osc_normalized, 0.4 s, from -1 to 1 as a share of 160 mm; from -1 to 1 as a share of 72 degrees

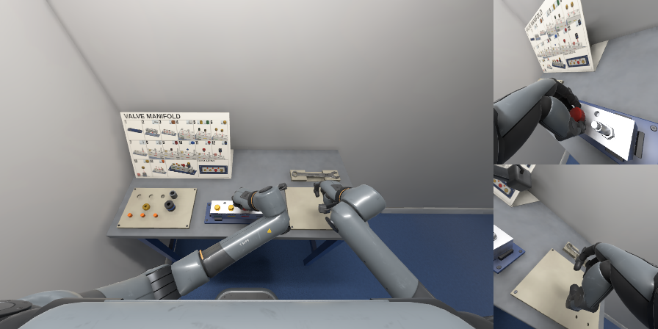R 433 -271 147, -1 0 -100, 100 1 -1, 16, tips 17 24 107, 26 69 109, 6 44 75, -13 40 66. L 451 3 82, 0 0 -100, -62 -78 0, 27, tips 17 -25 123, 25 -68 125, 6 -70 125, -13 -40 64. Base. Head 0 52. Camera 126 -1 752, 62 0 -78, 0 -100 0

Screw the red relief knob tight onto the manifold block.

[0.000, 0.000, 0.000, 0.000, 0.000, 0.000, 0.66, 0.000, 0.000, 0.000, 0.000, 0.000, 0.000, 0.000, 0.000, 0.000, 0.000, 0.000, 0.000, -0.001, 0.002, -0.003, -0.003, -0.001, -0.641, 0.76, 0.000, -0.005, -0.002, -0.006, 0.007, 0.005, 0.000, 0.007, 0.000, -0.001, 0.000, -0.024, 0.000, 0.000, 0.000, 0.000, 0.000]
